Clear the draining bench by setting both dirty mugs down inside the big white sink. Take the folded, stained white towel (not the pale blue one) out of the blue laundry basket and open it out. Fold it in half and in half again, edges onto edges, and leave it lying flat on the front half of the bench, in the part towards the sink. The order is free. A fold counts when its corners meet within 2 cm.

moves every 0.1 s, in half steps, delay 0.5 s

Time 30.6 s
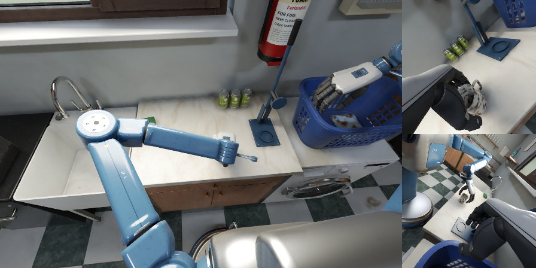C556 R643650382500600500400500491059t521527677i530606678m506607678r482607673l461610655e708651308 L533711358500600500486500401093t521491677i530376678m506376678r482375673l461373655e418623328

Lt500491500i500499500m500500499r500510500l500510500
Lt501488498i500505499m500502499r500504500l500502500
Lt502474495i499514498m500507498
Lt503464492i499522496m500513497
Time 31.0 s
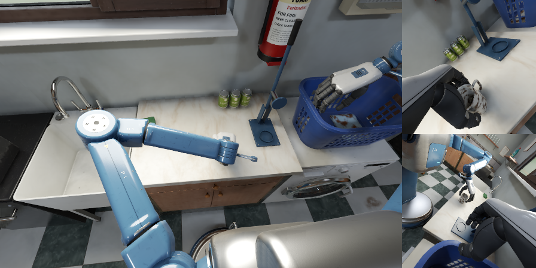C556 R643650382500600500400500491059t521527677i530606678m506607678r482607673l461610655e708651308 L533711358500600500486500401074t521482677i530387678m506386678r482386673l461384655e418623328

Lt502465492
Lt502463492i499525496m501516497r500502500l500502500
Lt502463491r500503500l500503500
hold
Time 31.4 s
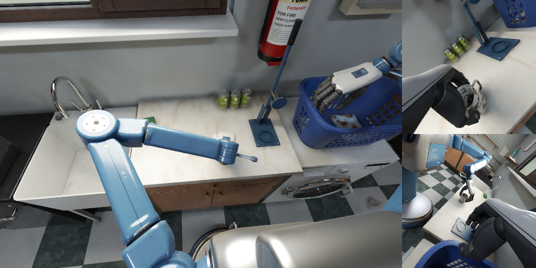C556 R643650382500600500400500491059t521527677i530606678m506607678r482607673l461610655e708651308 L533711358500600500486500401068t521477677i530388678m506388678r483396673l461394655e418623328

hold
L496484497
L494468499
L490438501e488462484
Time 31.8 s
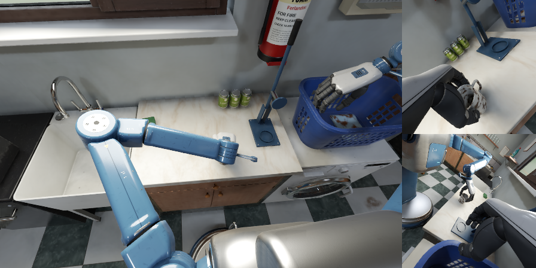C556 R643650382500600500400500491059t521527677i530606678m506607678r482607673l461610655e708651308 L533711358500600500486500401065t522476677i530389678m505390678r482396673l461393655e418623328

L484410500e481444473
L474390501e471436460
L460390501500496500500e460448452
L433406505500492500500e444462438
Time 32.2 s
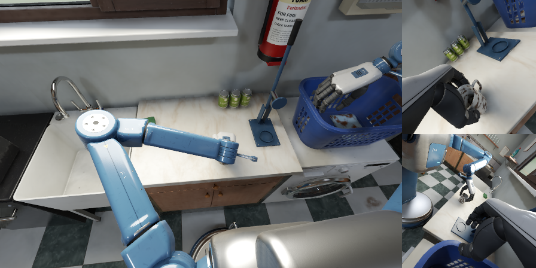C556 R643650382500600500400500491059t521527677i530606678m506607678r482607673l461610655e708651308 L533710358500600500486500401065t522476677i530389678m506389678r482398673l461394655e418623328

L408428508500488500500e433482429
L390460512500484500500e422502421
L381482513500482500500e426518422
L380498510500482502500e428528422
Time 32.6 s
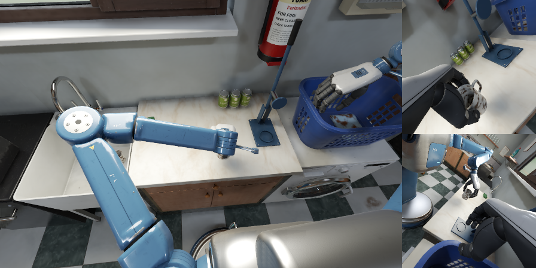C556 R643650382500600500400500491059t521527677i530606678m506607678r482607673l461610655e708651308 L529693358500600500486500401065t522476677i530389678m506389678r482398673l461394655e414613323

L380500510500482502500e432528418
L380500510500482502500e440530420
L380500510500480502500e444532420
L380500510500480502500e450532421
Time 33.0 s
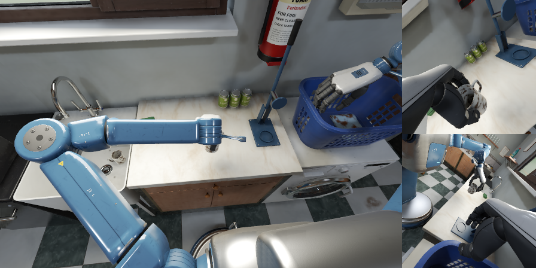C556 R643650382500600500400500491059t521527677i530606678m506607678r482607673l461610655e708651308 L511680360500600501495501400065t522476677i530389678m506389678r482398673l461394655e400608308

L380502510500480500500e458532422
L382500511500482500500e463530425
L382500511500482502500e467530429
L382500511502480502500e474526434
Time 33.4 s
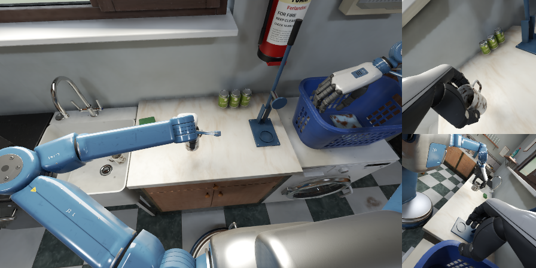C556 R643650382500600500400500491059t521527677i530606678m506607678r482607673l461610655e708651307 L490681363500600500506500400065t522476677i530389678m506389678r482398673l461394655e385614290

L382502511502480502500
L382500511502480502500
L382500511500482502500
L382500511500482502500t501463491
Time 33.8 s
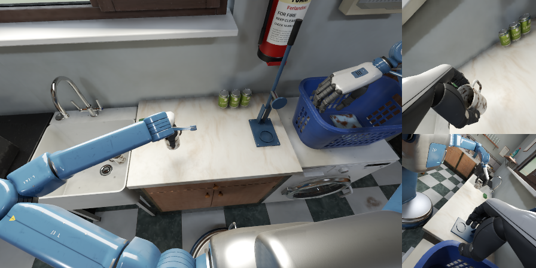C556 R643650382500600500400500491059t521527677i530606678m506607678r482607673l461610655e708651308 L463682365501600500521500402065t522476677i530389678m506389678r482398673l461394655e375621273

L382500511502480502500
L382500511502480502500
L384498511502480502500e496508471
L383498513502482502500
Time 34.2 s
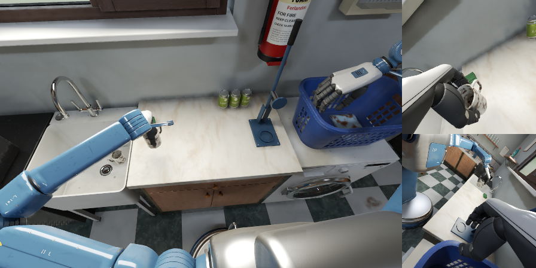C556 R643650382500600500400500491059t521527677i530606678m506607678r482607673l461610655e708651308 L438683368501600500534500406065t522476677i530389678m506389678r482398673l461394655e370627258

L383498513502482502500
L382502511502482502500
L384502511502480502500
L386510511502480502500
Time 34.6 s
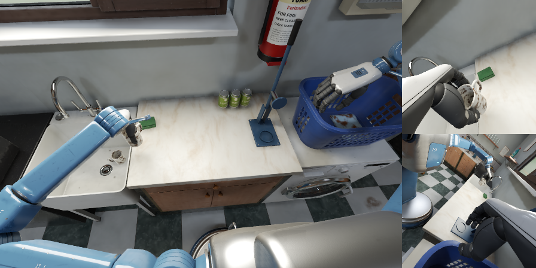C556 R642650382500600500400500491059t521527677i530606678m506607678r482607673l461610655e708651308 L414684370501600500546499411065t521476677i530389678m506389678r482398673l461394655e368632248

L390522512502482502500
L395540513501484504500
L404556512501486504500
L416574511502486502500
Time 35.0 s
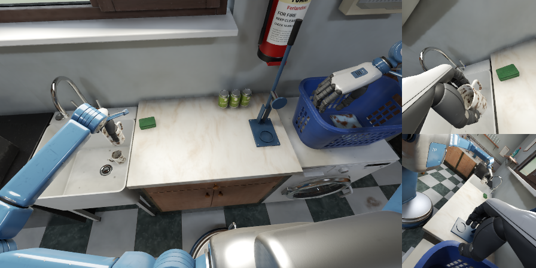C556 R642650382500600500400500491059t521527677i530606678m506607678r482607673l461610655e708651307 L390684373501600500557499418065t521476677i530389678m506389678r482398673l461394655e367635242

Re495502509 L428584511502488502500e502502518
L438594510502490502500e501502522
L444594509503492504500e503506527
L447600507504492503500e504508531
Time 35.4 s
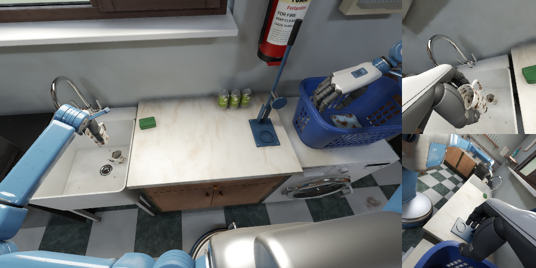C556 R642650382500600500400500491059t521527677i530606678m506607678r482607673l461610655e708651307 L367691375501600499567499425065t521476677i530389678m506389678r482398673l461394655e367636241

L449600507504492503500e505506541
L446598509502492502500e504508545
L446598509502492502500e507512551
L446598509504492503500e511516558
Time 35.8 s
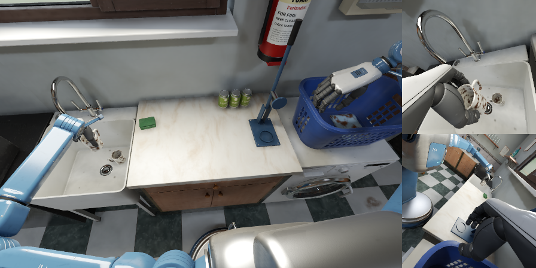C556 R642650382500600500400500491059t521527677i530606678m506607678r482607673l461610655e708651308 L352709378501600499572498431065t521476677i530389678m506389678r482398673l461394655e367637243

L448598509503490504500
L448598509503490504500
L450600510502492502500
L456598510502494502500
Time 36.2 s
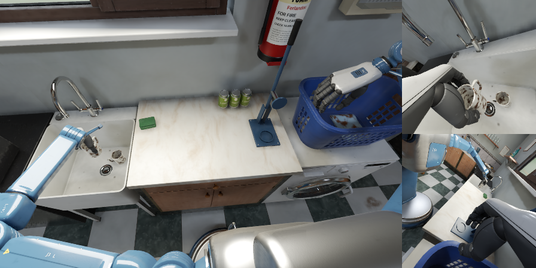C556 R642650382500600500400500491059t521527677i530606678m506607678r482607673l461610655e708651308 L340730379501600499576498435065t521476677i530389678m506389678r482398673l461394655e367639249

L466592510502494502500e525538574
L477586509e526542566
L485578510503498504500e526544562
L493576509e527550558
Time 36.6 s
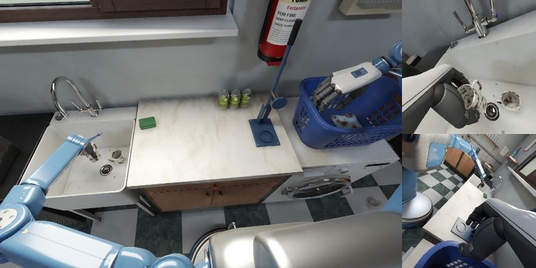C556 R642650382500600500400500491059t521527677i530606678m506607678r482607673l461610655e708651308 L328752381501600499580499440065t521476677i530389678m506389678r482398673l461394655e369643259

L497576510e532548561
L499578508502498502500e535558557
L501574510e537562553
L501558506e533554543
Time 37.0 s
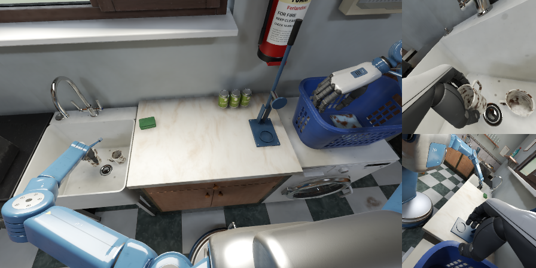C556 R642650382501600500400501491059t521527677i530606678m506607678r482607673l461610655e708651307 L321771383501600499581498442065t521476677i530389678m506389678r482398673l461394655e374650272

L503538506
L503514504
hold
L504494501
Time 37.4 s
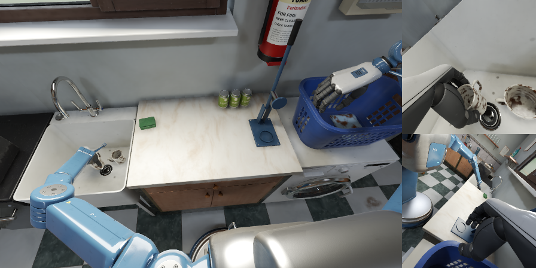C556 R642650382500600500400500491059t521527677i530606678m506607678r482607673l461610655e708651307 L319787384501600500582499443065t521476677i530389678m506389678r482398673l461394655e379659282

hold
hold
hold
L504494499
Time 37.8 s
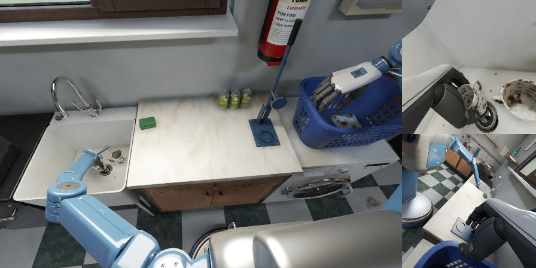C556 R642650382501600500400500491059t521527677i530606678m506607678r482607673l461610655e708651307 L318795385500600500582500443065t521476677i530389678m506389678r482398673l461394655e383667287

L506492499
hold
L506492499
hold
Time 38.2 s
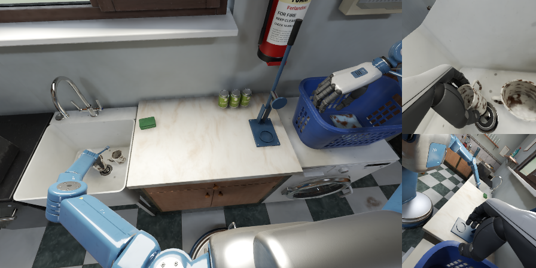C556 R642650382500600500400500491059t521527677i530606678m506607678r482607673l461610655e708651307 L318795385500600500582500443065t521476677i530389678m506389678r482398673l461394655e383667287

hold
hold
L502496498
L503500496
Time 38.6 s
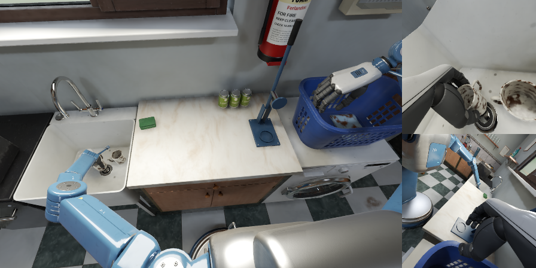C556 R642650382500600500400500491059t521527677i530606678m506607678r482607673l461610655e708651307 L319795386500600500582500443065t521476677i530389678m506389678r482398673l461394655e383667287

L503504496
L503506496
L503506496
L503506496
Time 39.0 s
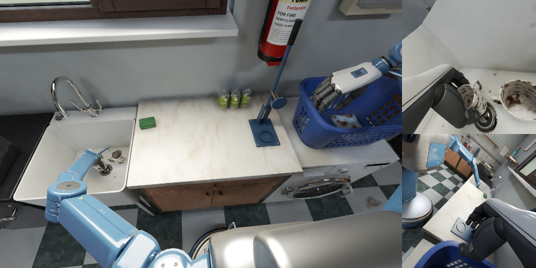C556 R642650382500600500400500491059t521527677i530606678m506607678r482607673l461610655e708651307 L319795386500600500582500443065t521476677i530389678m506389678r482398673l461394655e383667287

L503506496
L504506497
L503504496
L503494496
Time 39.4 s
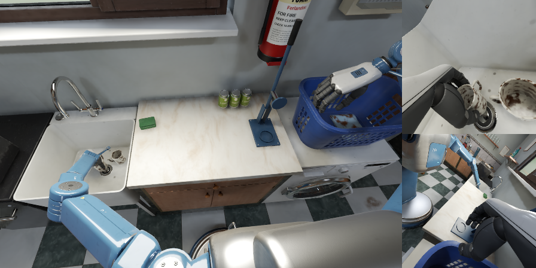C556 R642650382500600500400500491059t521527677i530606678m506607678r482607673l461610655e708651307 L319797385500600500582500443065t521476677i530389678m506389678r482398673l461394655e384668288

hold
hold
L502494498
hold
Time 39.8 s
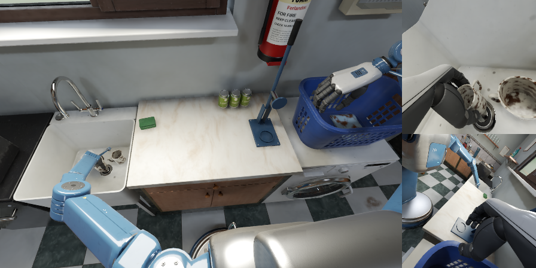C556 R642650382500600500400500491059t521527677i530606678m506607678r482607673l461610655e708651307 L319799385500600500582500443065t521476677i530389678m506389678r482398673l461394655e385670288

hold
L503496496t501481497i500512498m500508498
Lt499500500i500501500m500501500
Lt500501500i500499500m500499500r500499500l500499500
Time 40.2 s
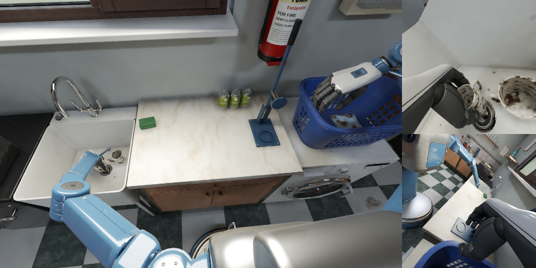C556 R642650382500600500400500491059t521527677i530606678m506607678r482607673l461610655e708651307 L319799385500600500582500443065t521476677i530390678m506389678r482398673l461394655e384670288

hold
Lt500499500i500499500m500499500r500498500l500498500
Lt500500499i500499500m500499500r500498500l500498500
Lt500504500i500495500m500495500r500495500l500494500
Lt501509500i500492500m500493500r500488500l500488500
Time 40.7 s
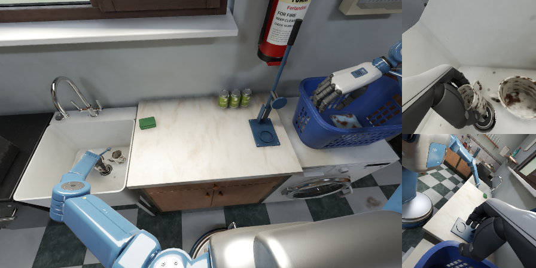C556 R642650382500600500400500491059t521527677i530606678m506607678r482607673l461610655e708651307 L319799385500600500582500443067t521477677i530389678m506389678r482398673l461394655e384670288

Lt501510500i500491499m500491499r500484500l501488500
Lt500509500i500491500m500491500r500485500l501490500
Lm500494500r500490500l499491499
Lt500503500i500498500m500498500
hold
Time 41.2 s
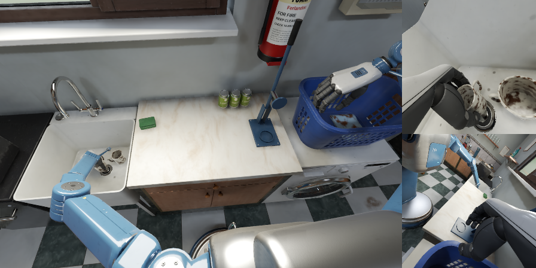C556 R642650382500600500400500491059t521527677i530606678m506607678r482607673l461610655e708651307 L319799385500600500582500443073t521480676i530386678m505386679r482394673l461391655e384670288

Ll500499500
hold
hold
R502496498 L502494498
